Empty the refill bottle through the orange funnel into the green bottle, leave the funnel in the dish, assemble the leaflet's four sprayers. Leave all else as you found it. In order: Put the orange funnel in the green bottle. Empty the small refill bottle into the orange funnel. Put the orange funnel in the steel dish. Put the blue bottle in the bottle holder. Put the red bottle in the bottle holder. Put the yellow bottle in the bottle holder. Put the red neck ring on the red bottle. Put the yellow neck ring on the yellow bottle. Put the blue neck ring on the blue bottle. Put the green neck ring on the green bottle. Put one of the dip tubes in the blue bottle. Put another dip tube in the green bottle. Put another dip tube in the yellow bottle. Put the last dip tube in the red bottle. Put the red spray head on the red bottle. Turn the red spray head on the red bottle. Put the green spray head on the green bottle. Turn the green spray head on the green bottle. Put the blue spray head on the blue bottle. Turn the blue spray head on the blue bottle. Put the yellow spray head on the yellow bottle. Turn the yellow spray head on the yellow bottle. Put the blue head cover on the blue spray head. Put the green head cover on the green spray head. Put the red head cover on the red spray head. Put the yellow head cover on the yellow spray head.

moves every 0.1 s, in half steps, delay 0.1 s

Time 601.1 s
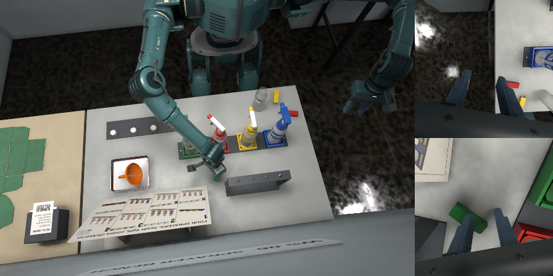C570 R495748311500600500441500581032e448648349 L617695350498599486401500513040e645641428

R507496495500472500503e492520501
R511502495500468500500
R509502495500468500500
R509500493500466500500
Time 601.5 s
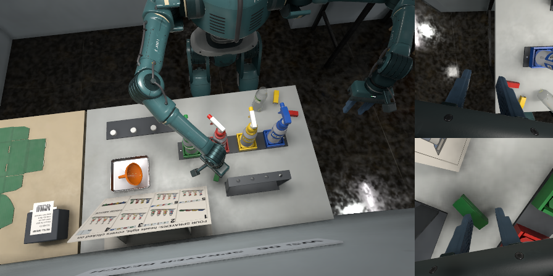C570 R497748310500600500426500567036e447652349 L617695350498599486401500513040e645642428

R511502495500466500500
R513502496500466500500
R511500495500466500503
R509500495500466500500
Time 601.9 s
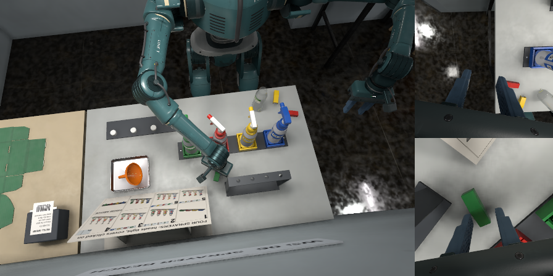C570 R499748309500600500411500546036e449653349 L617695350498599486401500513040e645642428

R509500495500468500500
R509500495500474500500
R506500497500482500500
hold
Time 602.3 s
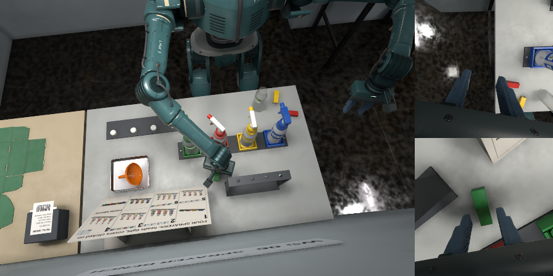C570 R501748308500600500404500527039e451654349 L617695350498599486401500513040e645642428

R500502500500498500500
hold
hold
hold
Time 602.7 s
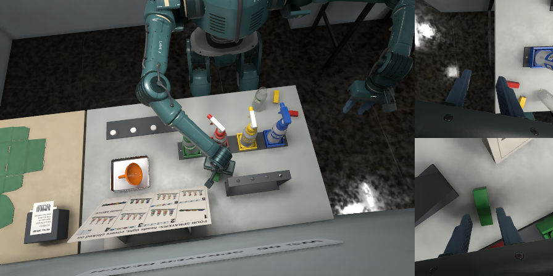C570 R501748308500600500403500524039e451655349 L617695350498599486401500513040e645642428

hold
hold
hold
hold
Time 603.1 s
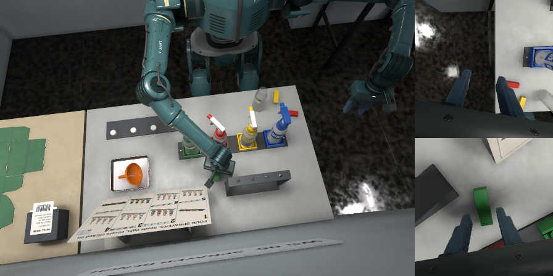C570 R501748308500600500403500524039e451655349 L617695350498599486401500513040e645642428

hold
hold
hold
hold
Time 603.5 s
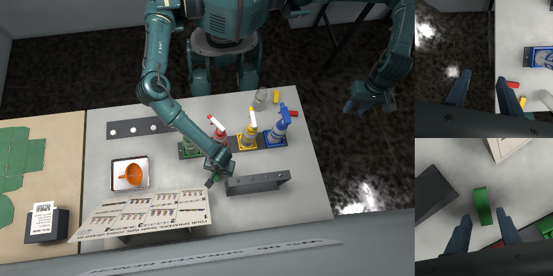C570 R501748308500600500403500525039e451655349 L617695350498599486401500513040e645642428

hold
hold
hold
hold
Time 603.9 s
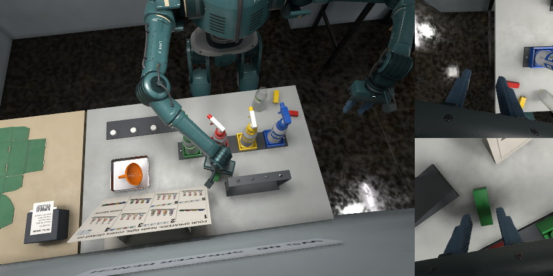C570 R501748308500600500403500525039e451655349 L617695350498599486401500513040e645642428

hold
hold
hold
hold
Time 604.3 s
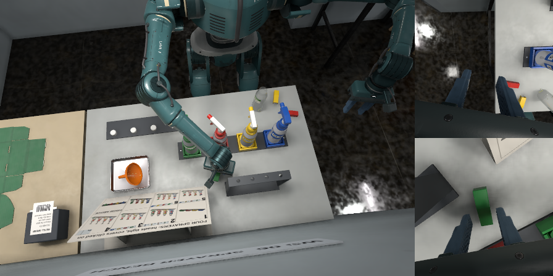C570 R501748308500600500403500525039e451655349 L617695350498599486401500513040e645642428

hold
hold
hold
hold
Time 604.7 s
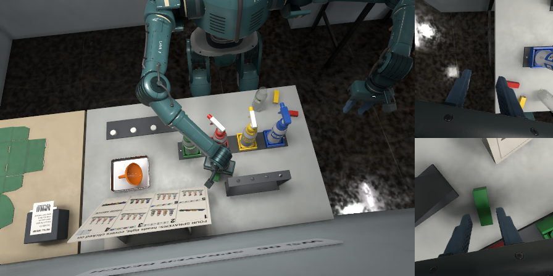C570 R501748308500600500403500525039e451655349 L617695350498599486401500513040e645642428

hold
hold
hold
hold
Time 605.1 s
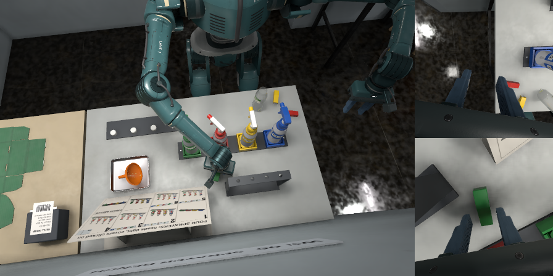C570 R501748308500600500403500525039e451655349 L617695350498599486401500513040e645642428

hold
hold
hold
hold
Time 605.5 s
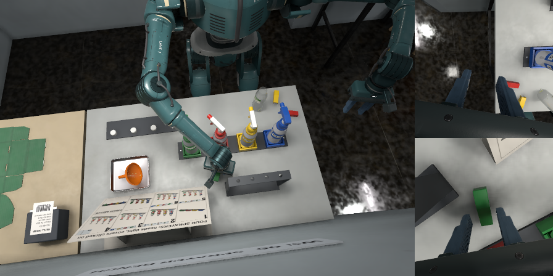C570 R501748308500600500403500525039e451655349 L617695350498599486401500513040e645642428

R500502500
R500506500
R500510500
R500510500
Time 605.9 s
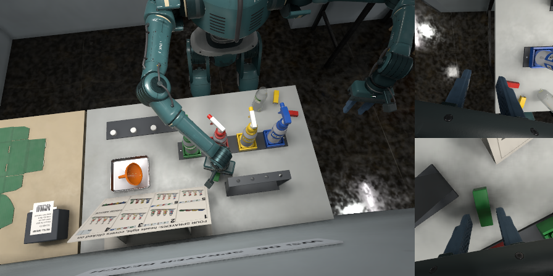C570 R501749308500600501403500525039e451655349 L617695350498599486401500513040e645642428

R500510500500500500503
R500510500
R500510500500502500497
R498510500
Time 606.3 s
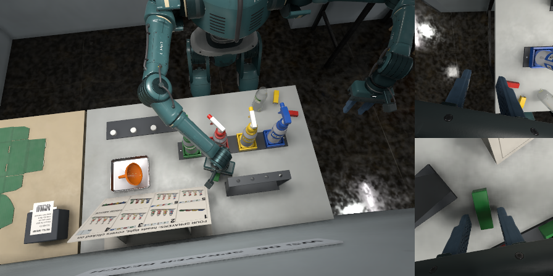C570 R501751308500600501403500525042e452657349 L617695350498599486401500513040e645642428

R498510502500500500496
R500510502
R502510500
R502508500
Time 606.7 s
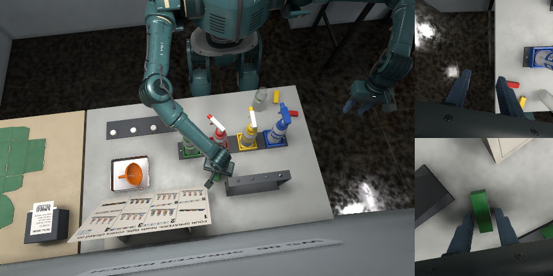C570 R501753309500600501403500525034e452658349 L617695350498599486401500513040e645642428

R500508500
R498506500
R498504500
R500502500
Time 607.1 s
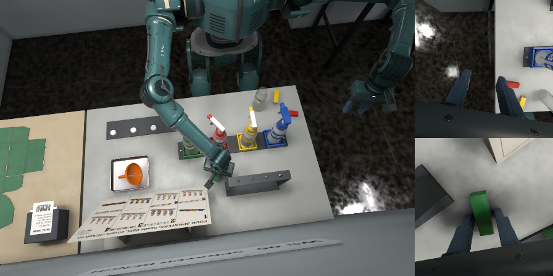C570 R501754309500600501403500525034e453659350 L617695350498599486401500513040e645642428

hold
hold
hold
hold
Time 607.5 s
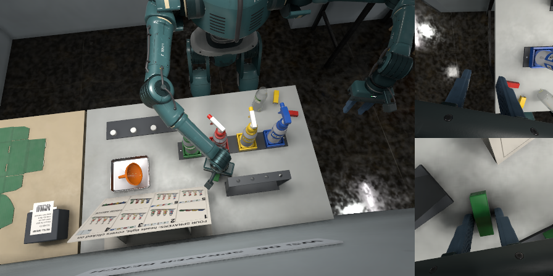C570 R501755309500600501403500525034e453659350 L617695350498599486401500513040e645642428

R500500500500500500466
hold
hold
hold
